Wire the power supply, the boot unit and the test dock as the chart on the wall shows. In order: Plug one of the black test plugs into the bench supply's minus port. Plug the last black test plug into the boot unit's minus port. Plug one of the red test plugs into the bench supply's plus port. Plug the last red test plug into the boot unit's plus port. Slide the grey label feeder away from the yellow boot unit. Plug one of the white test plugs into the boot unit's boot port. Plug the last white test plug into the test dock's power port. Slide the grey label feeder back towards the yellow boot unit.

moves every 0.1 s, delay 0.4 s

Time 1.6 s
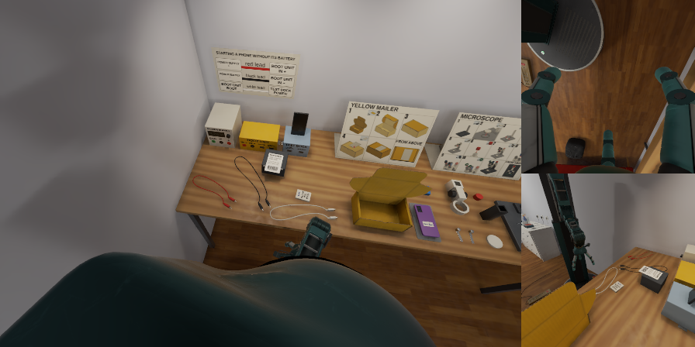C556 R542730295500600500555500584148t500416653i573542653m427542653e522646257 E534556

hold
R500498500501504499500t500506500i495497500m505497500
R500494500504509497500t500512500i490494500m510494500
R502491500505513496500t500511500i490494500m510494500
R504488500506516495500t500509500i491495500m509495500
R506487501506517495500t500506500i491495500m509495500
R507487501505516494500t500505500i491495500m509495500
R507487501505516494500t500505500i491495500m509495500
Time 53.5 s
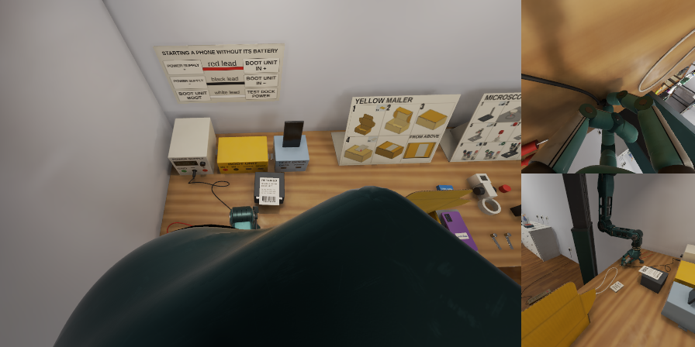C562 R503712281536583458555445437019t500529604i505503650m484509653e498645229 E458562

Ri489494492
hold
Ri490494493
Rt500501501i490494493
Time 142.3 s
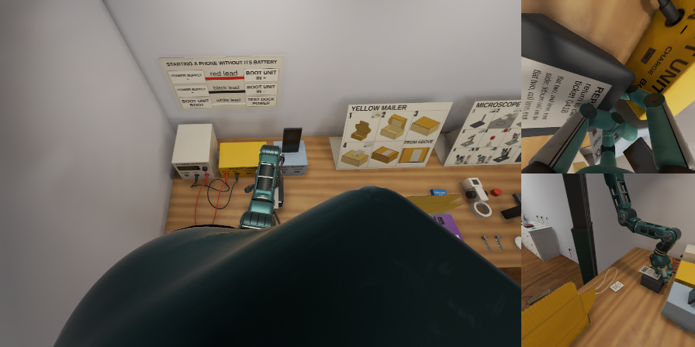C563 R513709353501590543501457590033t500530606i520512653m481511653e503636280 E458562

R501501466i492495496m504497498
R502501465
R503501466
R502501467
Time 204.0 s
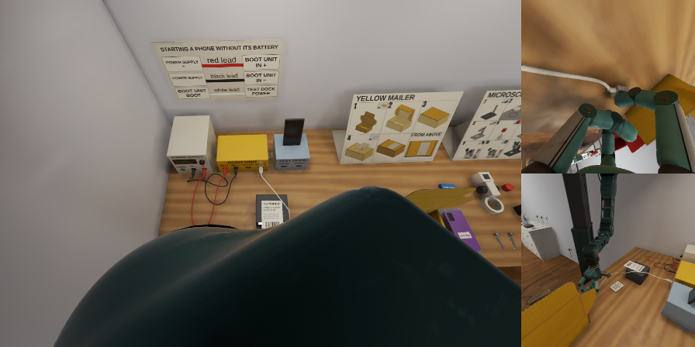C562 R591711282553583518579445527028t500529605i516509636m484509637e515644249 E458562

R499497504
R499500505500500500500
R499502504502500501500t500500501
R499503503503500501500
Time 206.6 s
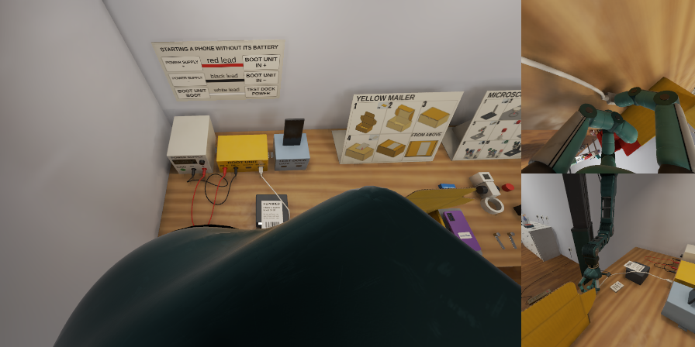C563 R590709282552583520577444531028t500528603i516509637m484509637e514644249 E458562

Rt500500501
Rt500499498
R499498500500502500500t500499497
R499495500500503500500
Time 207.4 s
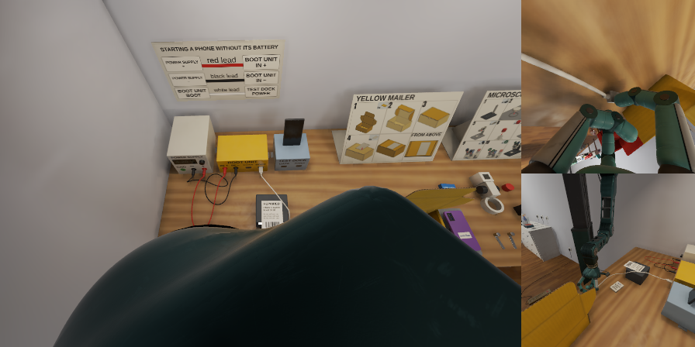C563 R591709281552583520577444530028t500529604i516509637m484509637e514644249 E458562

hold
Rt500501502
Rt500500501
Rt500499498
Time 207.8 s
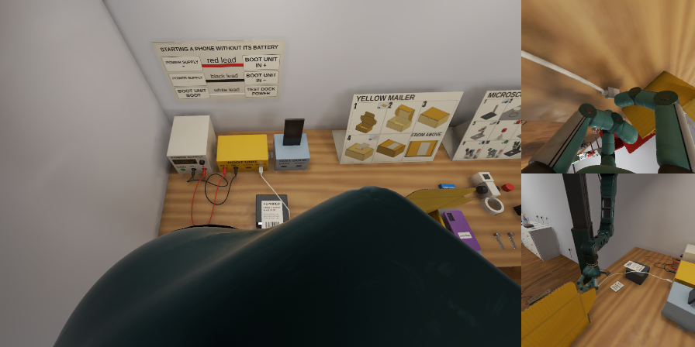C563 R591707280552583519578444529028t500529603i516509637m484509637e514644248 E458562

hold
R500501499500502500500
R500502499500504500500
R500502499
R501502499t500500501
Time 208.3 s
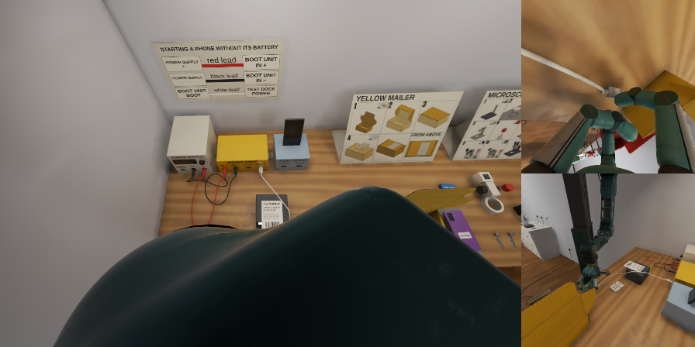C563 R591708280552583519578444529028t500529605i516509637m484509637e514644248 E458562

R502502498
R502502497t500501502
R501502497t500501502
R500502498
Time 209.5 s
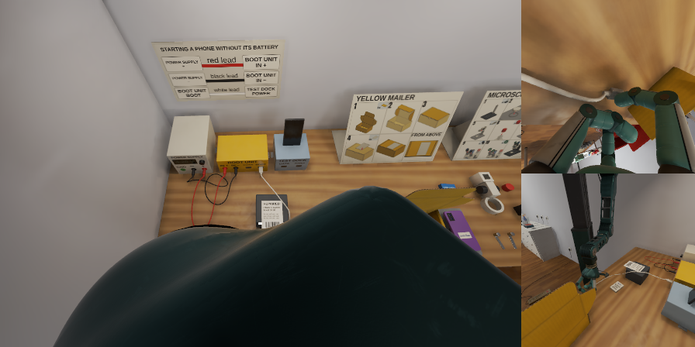C563 R592710278553583517579444526028t500528603i516509637m484509637e515644248 E458562

R498496507t500500502
R497497509t500500501
R498498506t500499498
Rt500499497
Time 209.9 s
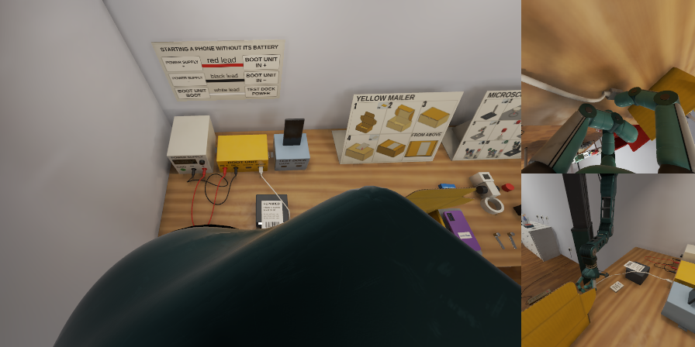C563 R592710278553583517579444526028t500529604i517510636m484509637e515644248 E458562

hold
R500500500t500500499
hold
R499503501500501500500t500501501
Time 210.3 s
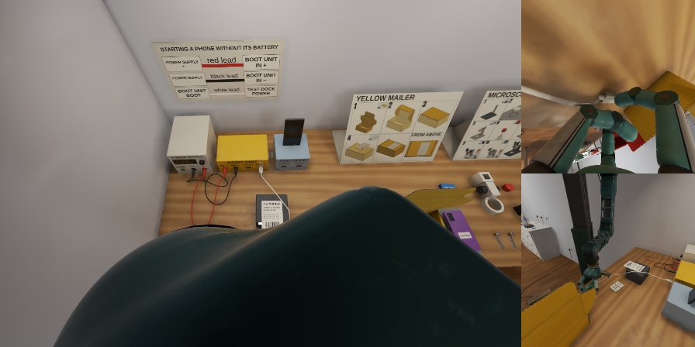C563 R591709281553583517579444526028t500529604i517510637m484509637e515644249 E458562

R499506502
R500507502500501500500t500500502
R500506501t500500502
R500505500
R500504499t500500498
hold
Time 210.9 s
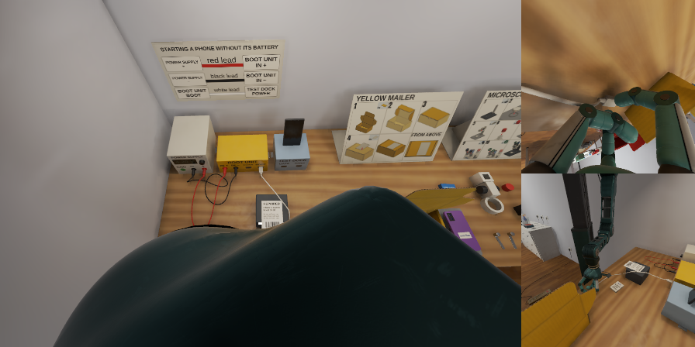C563 R591710282553583517579444526028t500529604i517510637m484509637e515644249 E458562

hold
Ri494496502m506496502
hold
Rt500500501i494496502m511494492
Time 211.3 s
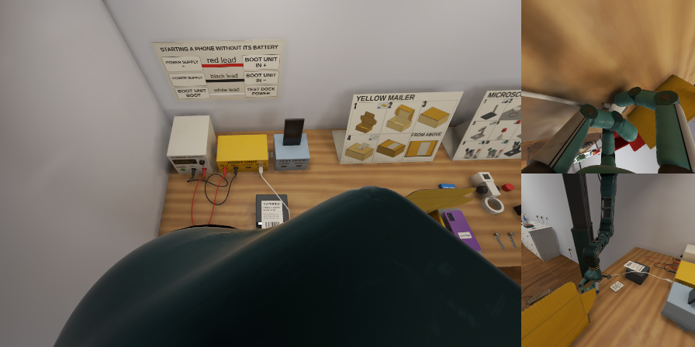C563 R591713282553583516579445525029t500529605i517510637m483510637e515643249 E458562

Rt500500502i490494494
Ri489493492
Rt500500502m510494491
hold
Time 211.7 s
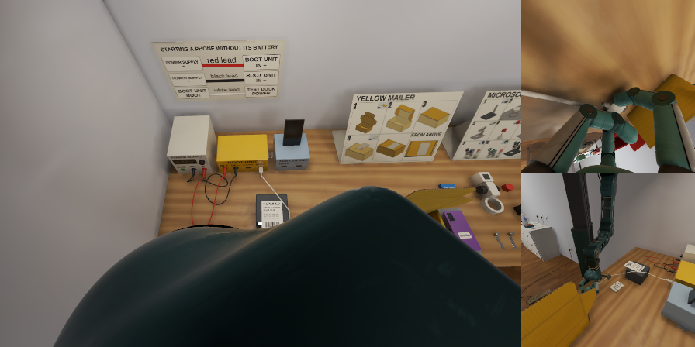C562 R591712282553583516579444525027t500529603i515509639m485509639e515644249 E458562

Rt500500498
hold
hold
R499498500
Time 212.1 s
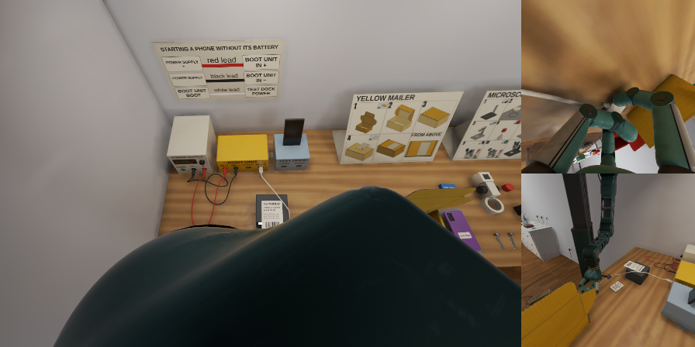C563 R591712282553583517579444525027t500529605i515509638m484509638e515643249 E458562

R498493499500499500500m511493492
R496485499501495497500
R493478499502490494500
R487470501503487493500
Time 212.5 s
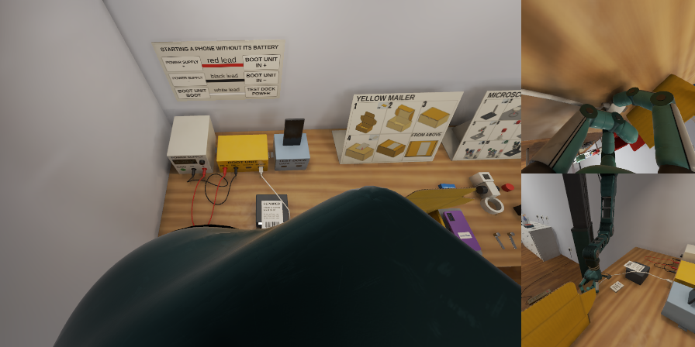C563 R591712282553583517579444525027t500529603i515508639m484509638e515643249 E458562

R482463503504486492500
R478461504504485493500
R475462507504485494500
R472466511504485494500
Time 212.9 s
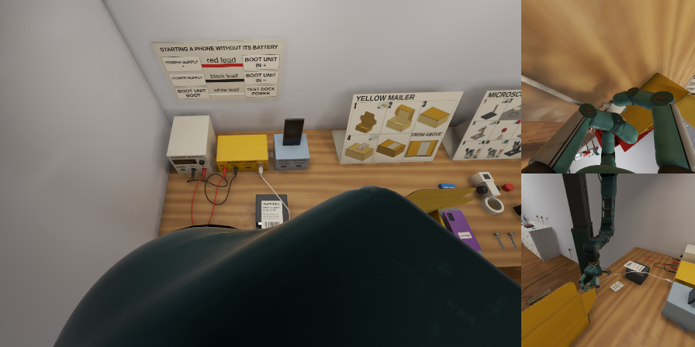C563 R588704282556580524573440532027t500529603i515508639m484509638e510645247 E458562

R470470515503484495500
R467477519503484497500
R466484524503485498500
R467491528502485499500
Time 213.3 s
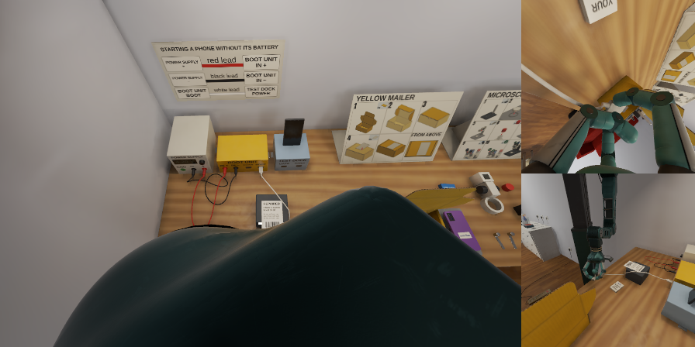C563 R578687285556572541558431542027t500529603i515508639m484509638e499646242 E458562

R469496532501485500500
R473502536499484501500
R478506539498484501500
R482509541497485502500
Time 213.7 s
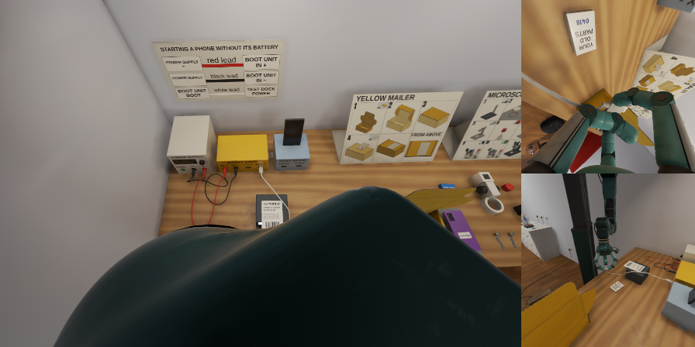C562 R564678294548568556544426552027t500529603i515508639m484509638e491646237 E458562

R484510542496485502500
R488511542495484503500
R493512542494484503500
R498511543492485502500
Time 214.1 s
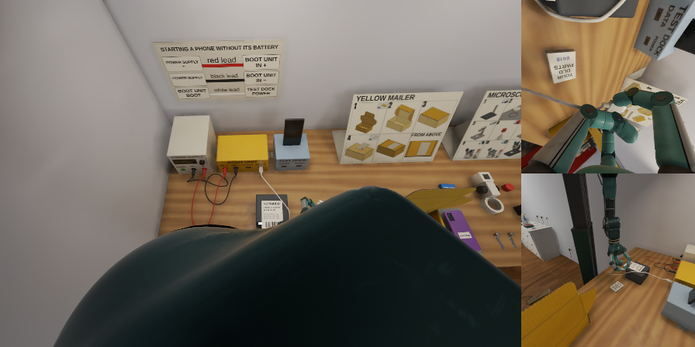C562 R552679311533569564531428562027t500529603i515508639m484509638e494646238 E458562

R502510543491485502500
R505509540490485502500
R507508535490485501500
R506505525492488501500
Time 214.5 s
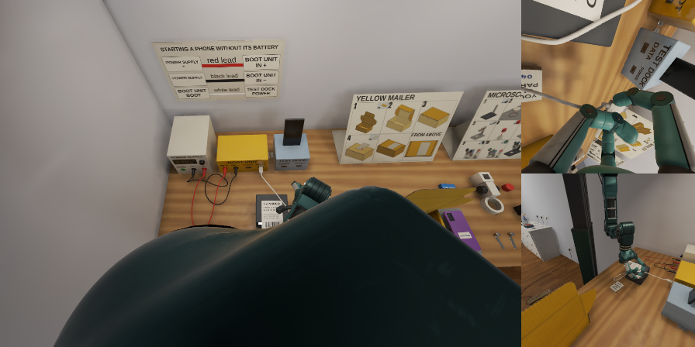C562 R547685329516576563517435574027t500529603i515508639m484509638e503645250 E458562

R503503515494492500500
R501501507497496500500
hold
hold
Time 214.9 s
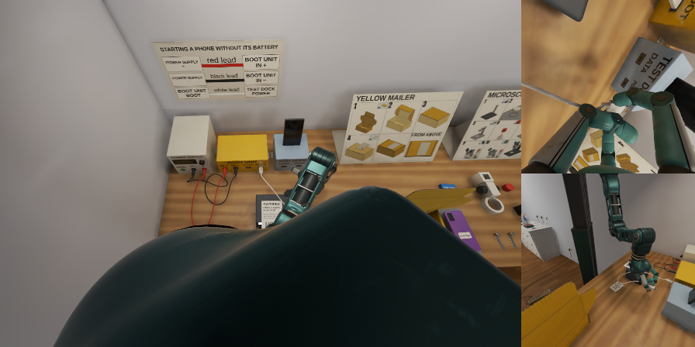C563 R548689346501585553501447585027t500529603i515508639m484509638e514638271 E458562

hold
hold
R500503500
R500509500e500509500
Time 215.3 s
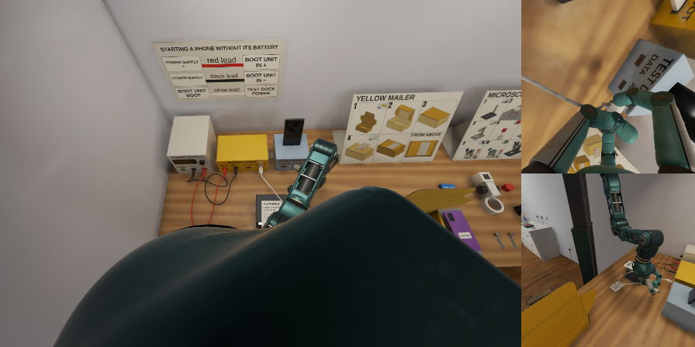C563 R549690349498587550496450587027t500529603i515508639m484509638e517635278 E458562

R500516499e500518500
R500519499e500522500
R500516500e500518500
R500509500e500510500
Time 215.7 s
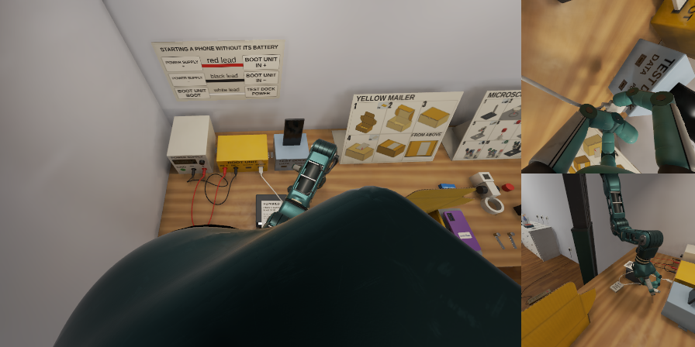C562 R549690349498587550496450587027t500529603i515508639m484509638e517634278 E458562

R500503500
hold
hold
hold
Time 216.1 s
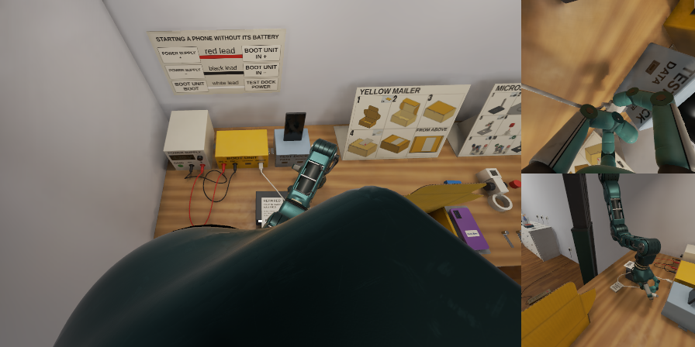C563 R549689348498587550496450587027t500529603i515508639m484509638e517634277 E458562

R499503501497500499500
R498507502495501499500
R496509505494502499500
R494510508494502499500
R493509511493502500500
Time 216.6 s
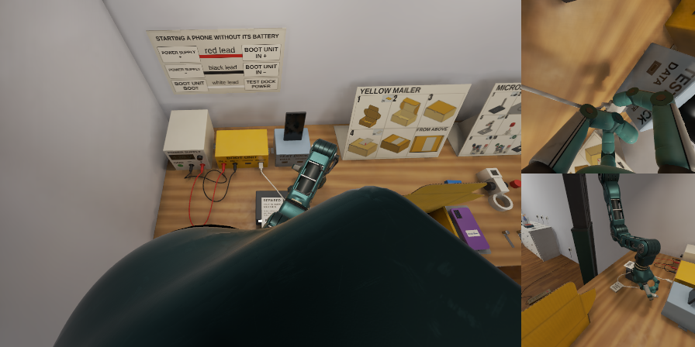C563 R549690348498587550496450587027t500529603i515508639m484509638e517635278 E458562

R494507512493502500500
R497504511495501500500
R499501507496501500500
R500499503
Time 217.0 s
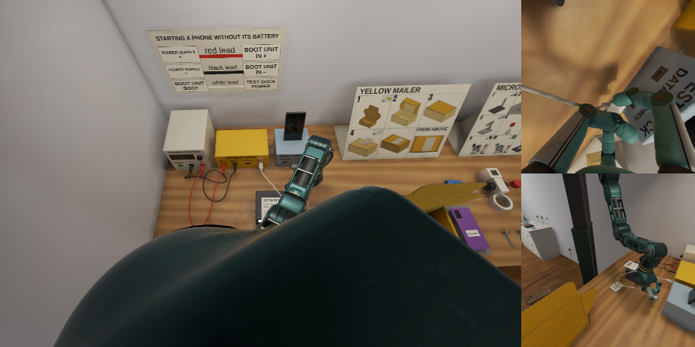C563 R547694350500591542498458591027t500529603i515508639m484509638e517632283 E458562

hold
hold
R499500502
R499500504
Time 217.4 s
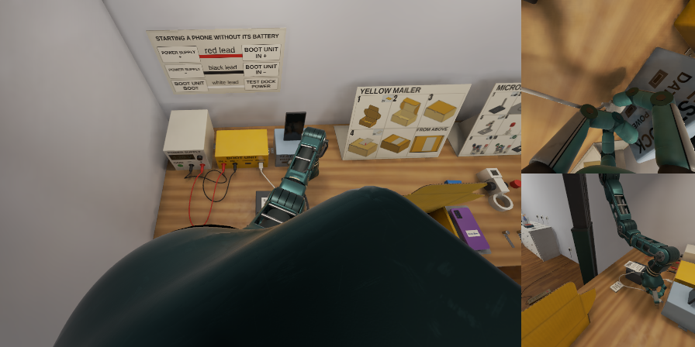C563 R546696354501594534500466594027t500529603i515508639m484509638e519626291 E458562

R500499505
R500499504
R500499503
R500499504
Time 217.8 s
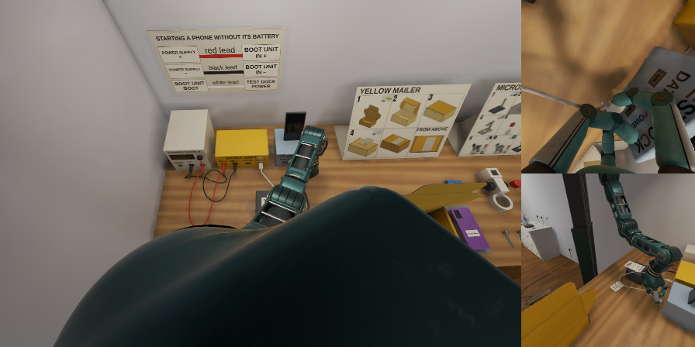C562 R546696355501594534500466594027t500529603i515508639m484509638e519625292 E458562

R500499505
R501498506
R501498506
R500499507
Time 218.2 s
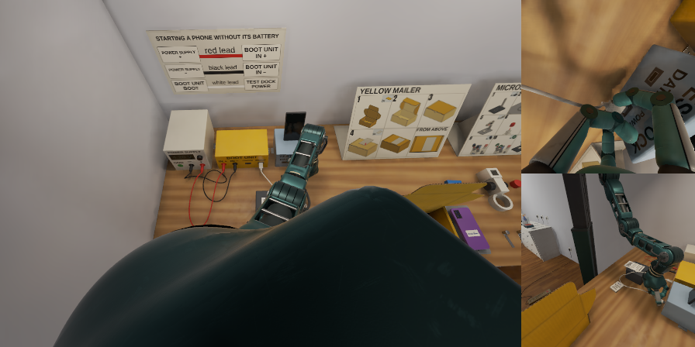C562 R546695356501594534500466594027t500529603i515508639m484509638e519624294 E458562

hold
hold
hold
hold
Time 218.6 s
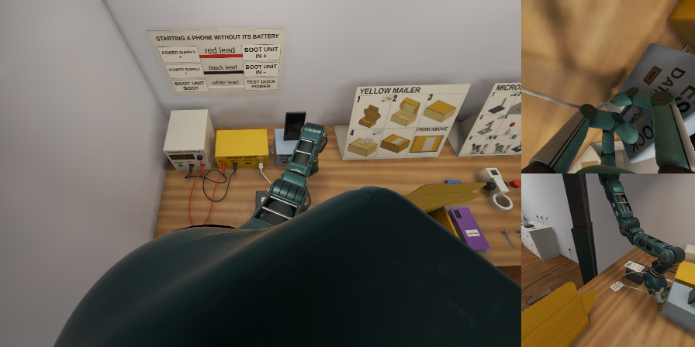C562 R546695357501594534500466594027t500529603i515509639m484509638e520623295 E458562

hold
hold
hold
hold
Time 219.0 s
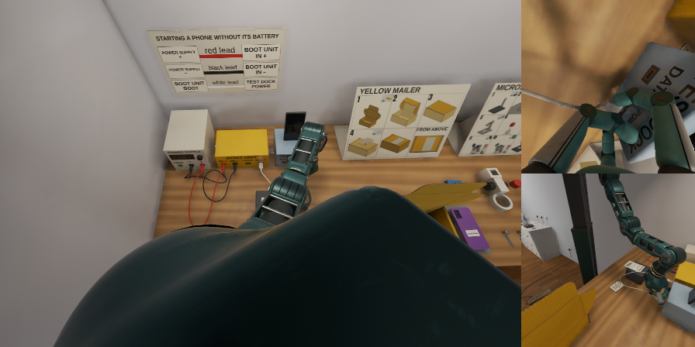C562 R546695358501594534500466594027t500529603i515509639m484509638e520622296 E458562

hold
hold
hold
hold
Rt500500502i506504499m494503498
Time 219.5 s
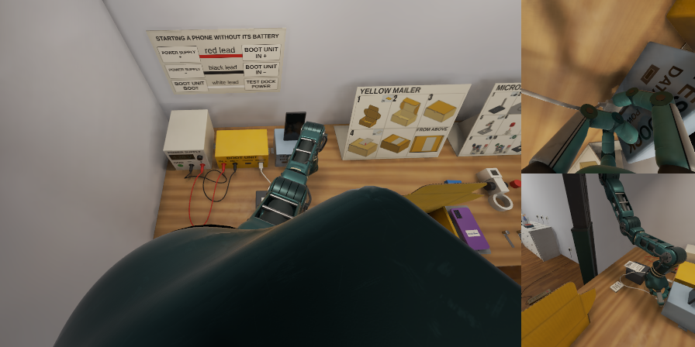C562 R546695358501594534500466594026t500529603i514508639m484509637e520622296 E458562

Rt500500503i512507506m488507506
Rt500500502m493504505
Rt500500498i506504505m500500504
Ri503502504m504498503
Ri499499503
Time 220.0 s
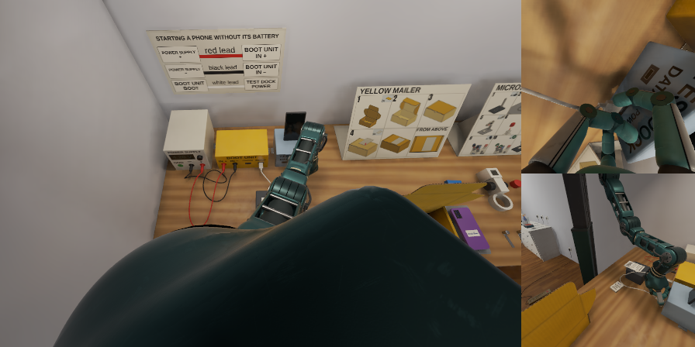C562 R546695358501594534500466594028t500529604i516509638m483510636e520622296 E458562

Ri496497502m501500503
Ri495497502m499500503
Rt500500501i496498502
Ri501501503
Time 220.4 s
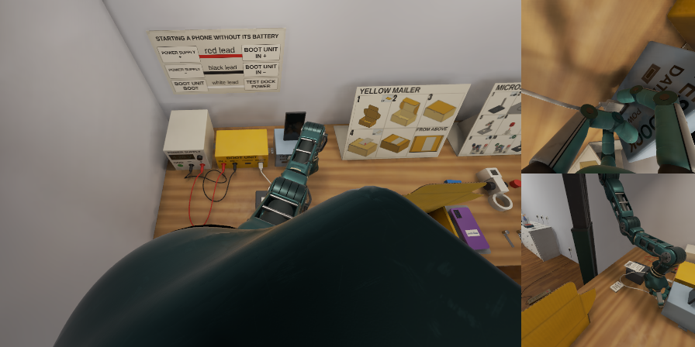C562 R546695358501594534500466594034t500529603i520512643m479512643e520622296 E458562

Rt500500502i508504504
Rt500500502i513507504
R500500500501500500500t500500502
R500499497504499500500i510506501
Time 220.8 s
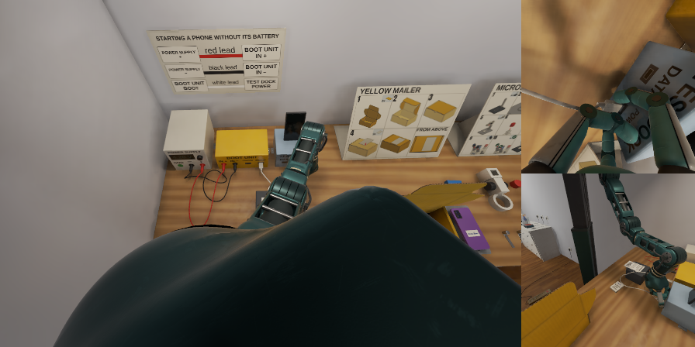C563 R546695359501594534500466594031t500529604i515509646m479512646e520622296 E458562

R500497493506499500500i508505499
R500496490507498500500i505503498
R501497488507498501500i496498500m501499502
R501497488507498501500i494496502m504498502
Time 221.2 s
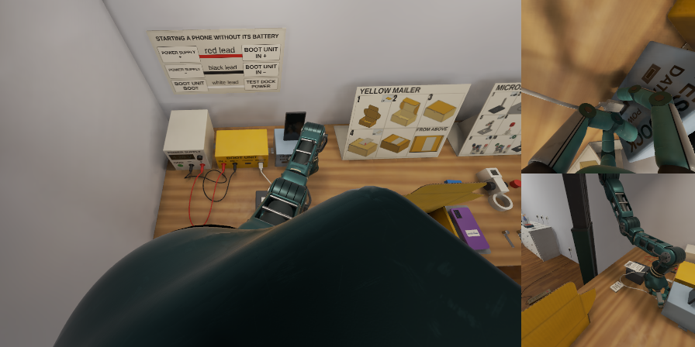C562 R546695358501594535499465594036t500529606i522513649m479512646e520622295 E458562

R501497489507498500500m505497502
R501499493i494496502m504498502
R500500498502500500500i495497502m501499503
Rm499501503
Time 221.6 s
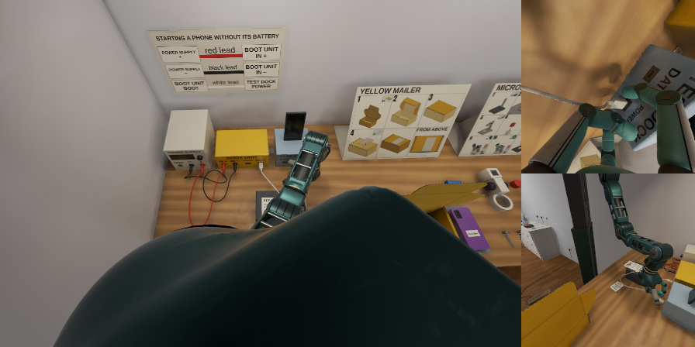C563 R546693354499589545497455589040t500529606i526515648m479512647e518630286 E458562

Ri498499501
Ri494496501m507496501
Ri493496501m507496501
hold
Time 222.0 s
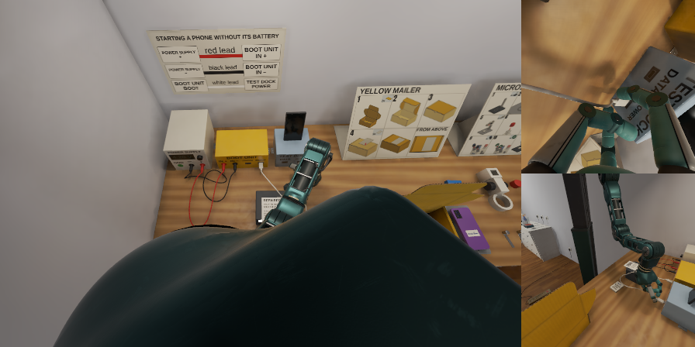C563 R546693352499587550496450586032t500529606i520511651m482510651e516634280 E458562

Ri494496500m505497500
hold
hold
Ri497499499
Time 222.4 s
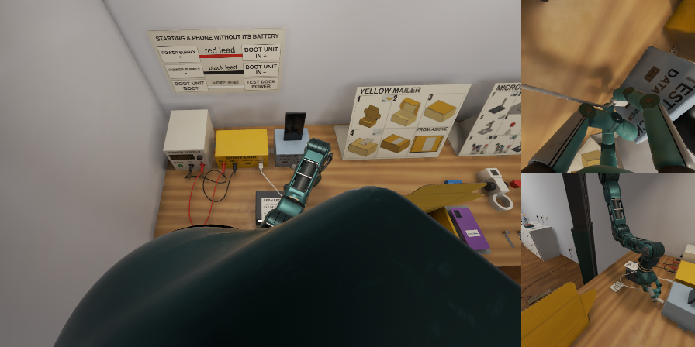C563 R546693352499587550496450586024t500529606i514508653m487508653e516634279 E458562

Rt500500499i496498498m503498499
Ri495497498m504498498
Ri494497497m505497497
Rt500500501i494496497m506497497
Ri493496496m506496497
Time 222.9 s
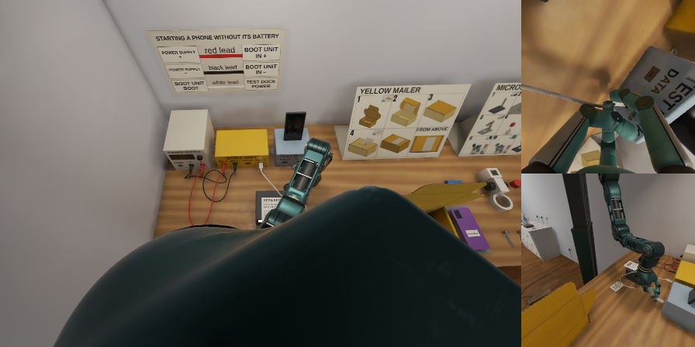C563 R546693352499587550496450586018t500529606i510506653m490506653e516634279 E458562

Rm507496497
hold
R499500501
R499500503
R499499504
R500498506t500500498i499500500m500500499
R500498507
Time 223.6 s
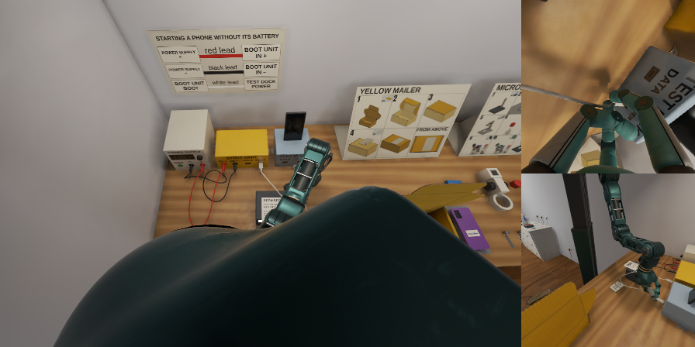C563 R546693352499587550496450586017t500529606i509505653m491505653e516634279 E458562

R500499508t500500499
R499499509t500500501
R499499509t500500502m502499499
Rt500500501m504498499
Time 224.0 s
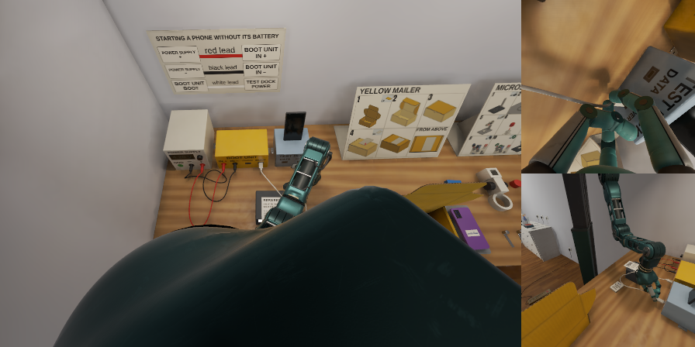C562 R546693353499587550496450587017t500529606i509505653m491505653e517634281 E458562

hold
hold
hold
hold
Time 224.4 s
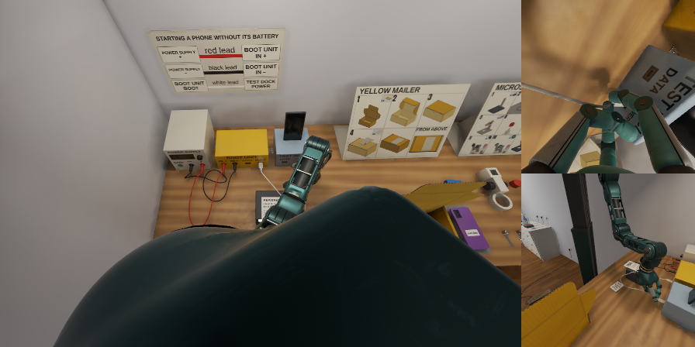C562 R546693354498587549496451587017t500529606i509505652m490506652e517633282 E458562

R500499503
R500499501
R500499499
R500499498m501499499
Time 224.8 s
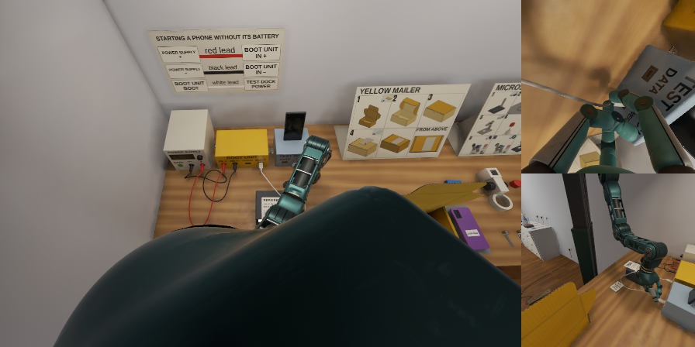C562 R546693354498587549496451587018t500529606i509505653m491505653e517633282 E458562

R499499498i498499499m502499499
Ri497498497m503498498
R500500499t500499498i496498497m504498498
Rt500499497i496498496m505497497
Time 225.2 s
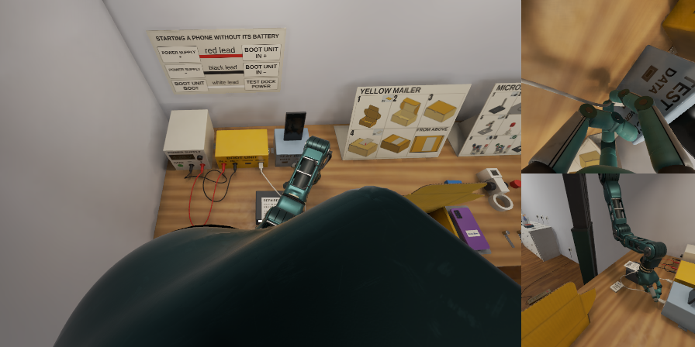C563 R546692353499587550496450587018t500529606i510506653m490506653e517633281 E458562

Ri496497497m506497497
hold
Ri507504499m493504499
Rt500500501
hold
